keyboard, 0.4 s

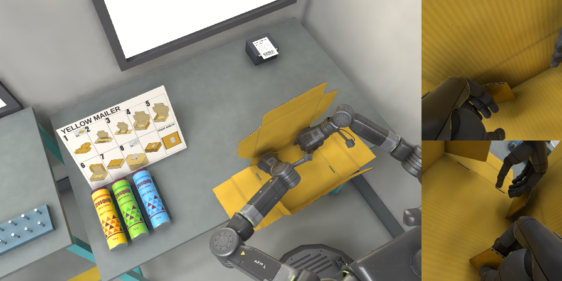R 347 1300 633, -1 100 0, -95 0 -32, 0, tips 18 31 122, 21 44 123, 5 41 122, -12 47 122, -28 88 109. L 198 1275 552, 15 99 8, 51 -1 -86, 24, tips 15 -27 124, 21 -66 125, 4 -66 125, -12 -67 122, -28 -69 109. Base. Camera 2112, -3 88 47, 100 4 0

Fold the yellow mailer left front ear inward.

L> a1 r1 s1 middle 0 -1 0
